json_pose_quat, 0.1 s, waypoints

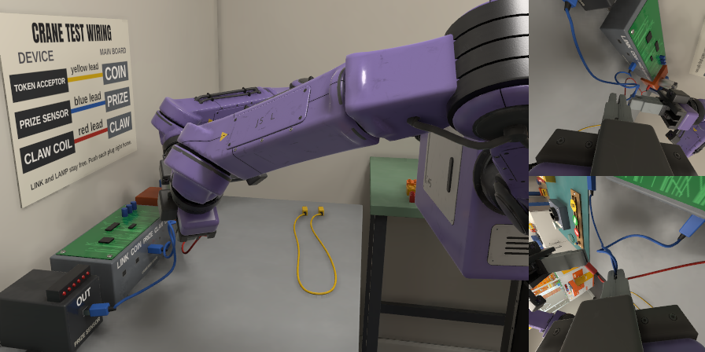R 549 56 126, -29 65 -70, 28 -64 -71, 3. L 546 146 140, 28 -65 -71, 28 -65 71, 4. Base. Camera 378 843 433, 6 -96 -28, -100 -7 0
{"right": {"position": [0.549, 0.056, 0.126], "rotation": [0.379, -0.902, -0.189, 0.080], "gripper": 0.003}, "left": {"position": [0.546, 0.146, 0.140], "rotation": [0.373, 0.905, 0.188, 0.078], "gripper": 0.004}, "base": [0.000, 0.000, 0.000]}

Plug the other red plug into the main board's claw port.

{"right": {"position": [0.547, 0.050, 0.111], "rotation": [0.378, -0.904, -0.187, 0.076], "gripper": 0.000}, "left": {"position": [0.534, 0.167, 0.131], "rotation": [0.369, 0.907, 0.190, 0.076], "gripper": 0.000}, "base": [0.001, 0.000, 0.000]}
